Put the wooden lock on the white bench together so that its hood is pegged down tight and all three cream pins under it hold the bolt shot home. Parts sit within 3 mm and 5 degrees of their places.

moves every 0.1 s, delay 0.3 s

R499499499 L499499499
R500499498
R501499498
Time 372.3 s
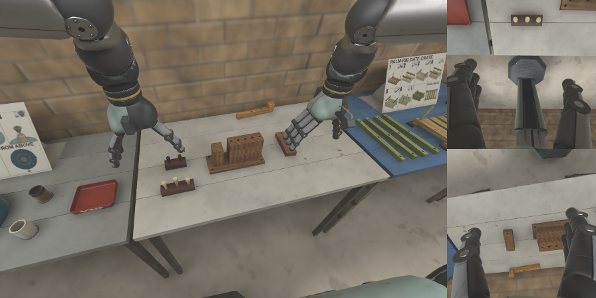C546 R565596352500600500401500483126t500425645i523574647m500574647r477574647e609505294 L454586329500600500598500517126t500576645i523426647m500426647r477426647e400499279

R504498498 L500500498
R507498497500501501500
R510498497
R512497496500501502500e506499492
R514497495500502503500e508499489
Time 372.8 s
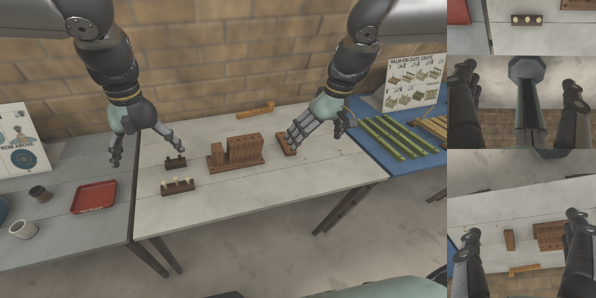C546 R567596352500600500401500483126t500425645i523574647m500574647r477574647e610505294 L454586329500600500598500517126t500576645i523426647m500426647r477426647e400499279

R516498494500502503500e510502489
R517498493500501503500e512503488
R518499492500501504500e513504486
R519500490500502505500e514506484
R519501489500502505500e515508484
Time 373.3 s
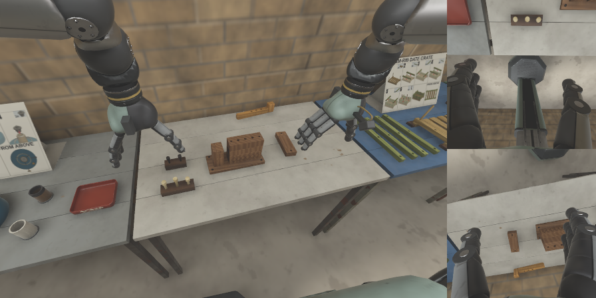C546 R574595350495600500401495486126t500425645i523574647m500574647r477574647e615506288 L454586329500600500598500517126t500576645i523426647m500426647r477426647e400499279

R518503488499501506500e516510484
R516505486499500508500e516513483
R513507486500500509500e517515482
R510509485500499509500e517518483
R507512484499498511500e516521484
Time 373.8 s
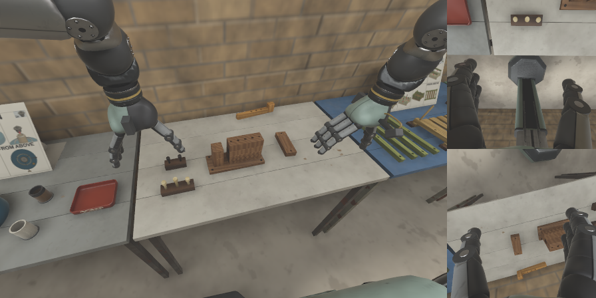C546 R585596345484599499402484488126t500425645i523574647m500574647r477574647e624510278 L454586330500600500598500517126t500576645i523426647m500426647r477426647e400499279

R502514484499497512500e515523485
R497514484500496513500e515526487
R491515485500495513500e514529490
R485517486501494514500e511532493
R479518486501492516500e510534495
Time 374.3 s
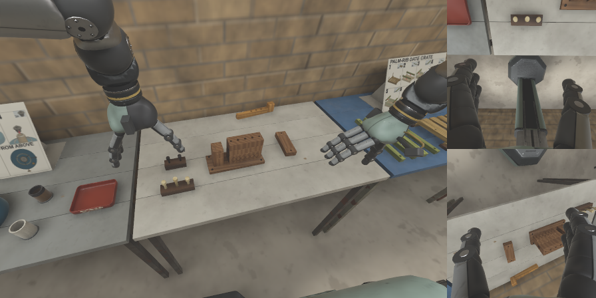C546 R588603338463593498408463485126t500425645i523574647m500574647r477574647e634522268 L454585330500600500598500517126t500576645i523426647m500426647r477426647e399499279

R474516487501490516500e508535500
R469515488502489516500e506537504
R464513489503488516500e503539508
R461511491504488515500e500538512
R459510493504487513500
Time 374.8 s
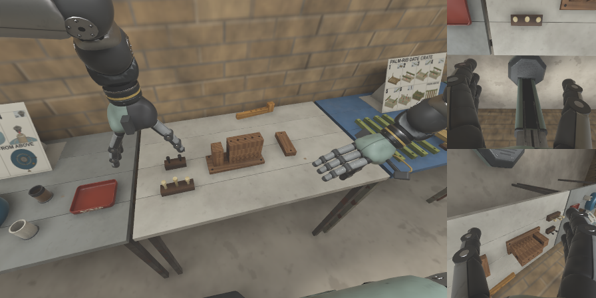C546 R577612331439579491426439472126t500425645i523574647m500574647r477574647e640539264 L454585330500600500598500517126t500576645i523426647m500426647r477426647e399499279

R459508496505487511500
R461508499506488509500e492527523
R462507502507489507500e490521525
R463506505508489504500e487518529
R464507506508489501500e484515531
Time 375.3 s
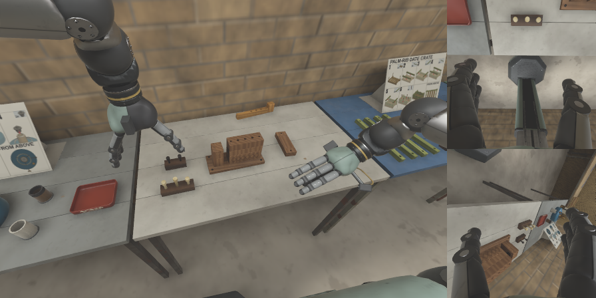C546 R558617328425564481450427453126t500425645i523574647m500574647r477574647e639559271 L454586330500600500598500517126t500576645i523426647m500426647r477426647e399499279

R467506508509490500500e484509531
R469505508510489498500e482504531
R471504508510489497500e481500532
R472503508510489496500e480496531
R474503508511489494500e479492530
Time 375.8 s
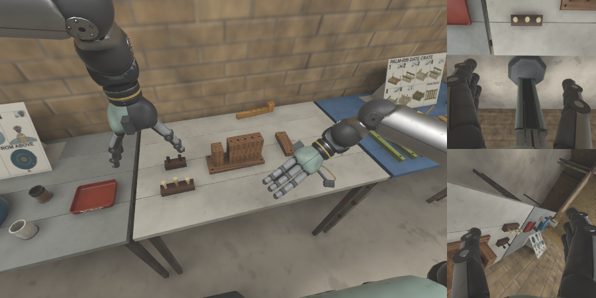C546 R537622331427563474468434432126t500425645i523574647m500574647r477574647e633567285 L454586330500600500598500517126t500576645i523426647m500426647r477426647e400499279

R478502508512489493500e479487529
R481501509512489493500e478483528
R484500510512489492500e477481526
R488500511512490491500e478478524
R492499512512491490500e478476520
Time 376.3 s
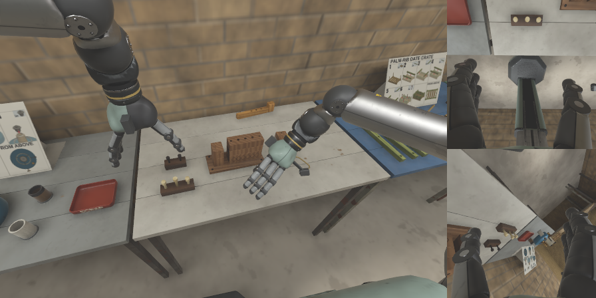C546 R524624336439575473479452415126t500425645i523574647m500574647r477574647e622564302 L454585329500600500598500517126t500576645i523426647m500426647r477426647e400499279

R494497513512491490500e477474518
R497496514512491490500e479473516
R501495515512492490500e480473512
R503494516512493490500e480472510
R505494516511494489500e481474508
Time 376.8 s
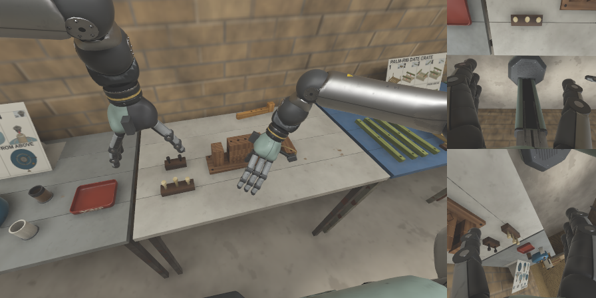C546 R519624344458589481490475404126t500425645i523574647m500574647r477574647e611551313 L454585329500600500598500517126t500576645i523426647m500426647r477426647e400499279

R506491517511494490500e482474506
R508490516510495490500e484476504
R509489516509496491500e485476503
R509490515509496491500e486478502
R508489514508496492500e487480501
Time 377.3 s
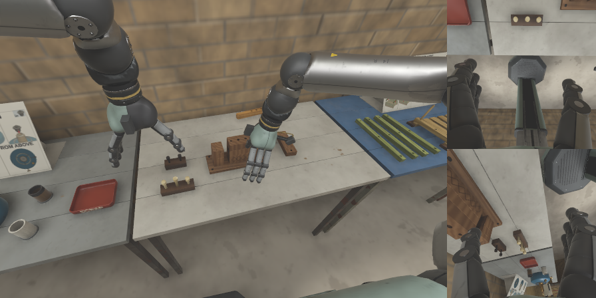C546 R522621354477597497500497400126t500425645i523574647m500574647r477574647e602537318 L454585329500600500598500517126t500576645i523426647m500426647r477426647e400499278

R508490512507497493500e488483500
R508490511507498494500e490485499
R507490509506498494500e491488499
R506491506504499495500e492490500
R505494505503499496500e494492500
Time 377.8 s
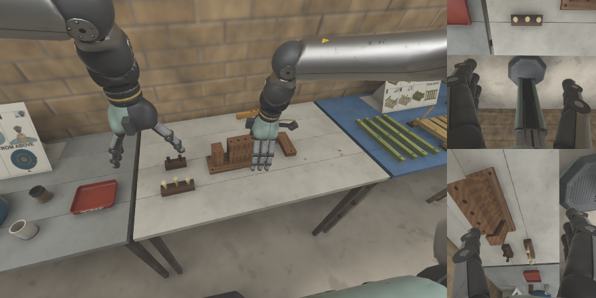C546 R527617362490599509507510401126t500425645i523574647m500574647r477574647e595526318 L454586329500600500598500517126t500576645i523426647m500426647r477426647e400499279

R504495504503499498500e495494500
R502497502502500499500
hold
hold
hold
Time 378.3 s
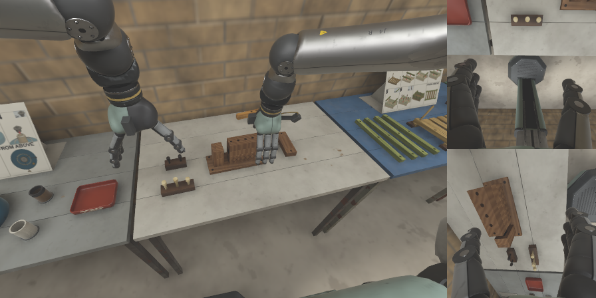C546 R531613366498598517511517402126t500425645i523574647m500574647r477574647e593520317 L454586329500600500598500517126t500576645i523426647m500426647r477426647e400499279

hold
R499498498
R499498497
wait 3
B501498501
B505493503
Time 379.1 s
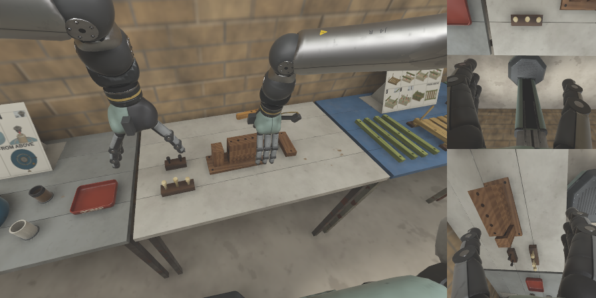C546 R531613366498598517511517402126t500425645i523574647m500574647r477574647e592520317 L454586329500600500598500517126t500576645i523426647m500426647r477426647e400499279

B510486506
B516477510
B521470513
B527463516
B531457518
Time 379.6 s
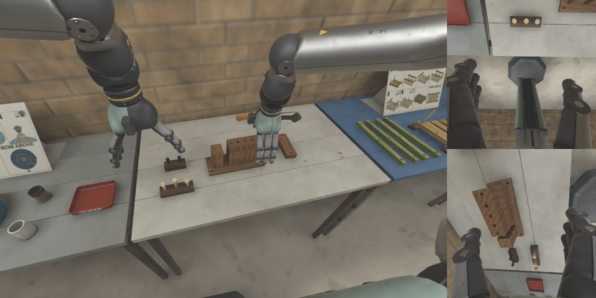C546 R531612367498598518511518402126t500425645i523574647m500574647r477574647e593520317 L454586330500600500598500517126t500576645i523426647m500426647r477426647e400499279

B534453521
B537449523
B538446523
L500499499 B539444524
B540445524
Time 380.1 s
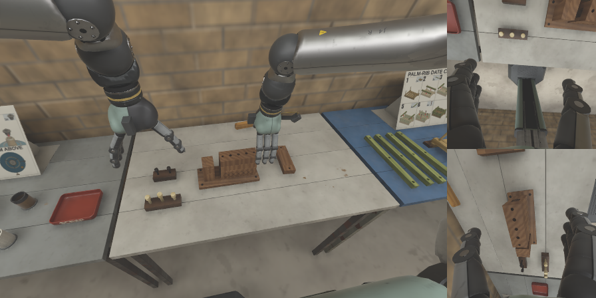C546 R531613366498598517511517402126t500425645i523574647m500574647r477574647e591520314 L454586330500600500598500517126t500576645i523426647m500426647r477426647e398499278

B539447523
B537449522
B535451522
B531457519
B527462516
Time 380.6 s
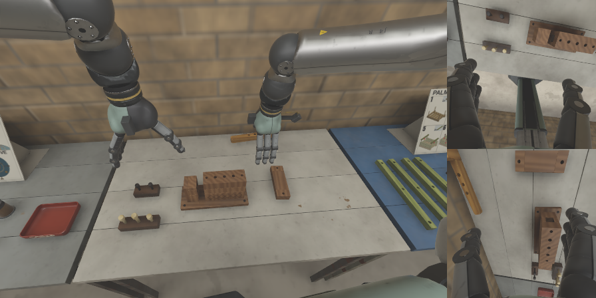C546 R530613366498598517510517402126t500425645i523574647m500574647r477574647e592520316 L454586329500600500598500517126t500576645i523426647m500426647r477426647e399499278

B521469513
B517476511
B511484508
B506492504
hold
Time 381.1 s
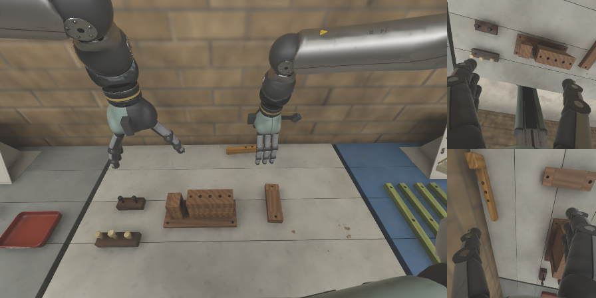C546 R530613366498599517510517402126t500425645i523574647m500574647r477574647e591520314 L454586329500600500598500517126t500576645i523426647m500426647r477426647e398499277

hold
hold
hold
hold
hold
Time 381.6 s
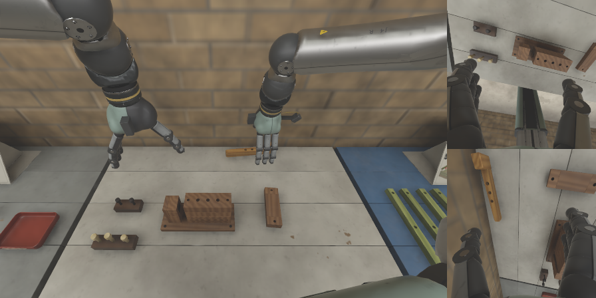C546 R531613366498598517511518402126t500425645i523574647m500574647r477574647e593520317 L454586329500600500598500517126t500576645i523426647m500426647r477426647e400499279

hold
hold
hold
Li500495498r500495498
Li500485492r500485492
